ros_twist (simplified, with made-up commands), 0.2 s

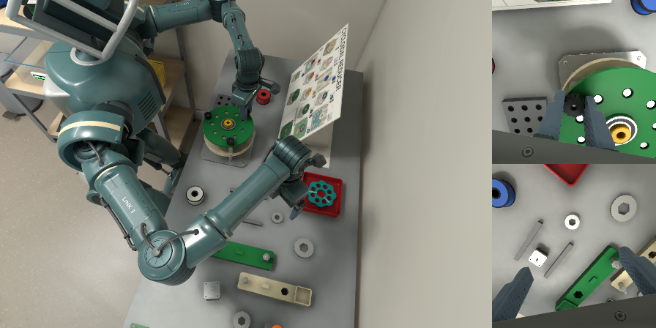R 462 -319 181, 0 0 -100, 54 -84 0, 106. L 408 17 127, 0 0 -100, -56 -83 0, 23. Base. Camera 330 -622 883, 7 50 -86, 100 -8 3

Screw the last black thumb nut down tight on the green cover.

right_twist: {linear: {x: 0.000, y: 0.000, z: 0.000}, angular: {x: 0.00, y: 0.00, z: 0.00}}
right_gripper: {position: 0.106}
left_twist: {linear: {x: -0.001, y: 0.003, z: 0.000}, angular: {x: 0.00, y: 0.00, z: -2.10}}
left_gripper: {position: 0.019}
cmd_vel: {linear: {x: 0.000, y: 0.000}, angular: {z: 0.00}}
